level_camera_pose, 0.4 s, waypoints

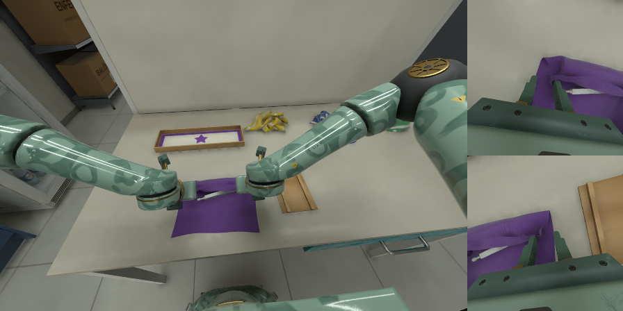R 60 472 270, -3 91 40, 100 -1 10, 33. L -162 472 244, -5 91 40, 99 1 10, 33. Base. Head -6 49. Camera 1308, 0 75 66, 100 0 0
R515618318497591540600499510033 L460618311495591540599501510033 B500500500 E500500

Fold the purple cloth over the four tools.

R516613315497594533600499510036 L459613308496594533599501510036
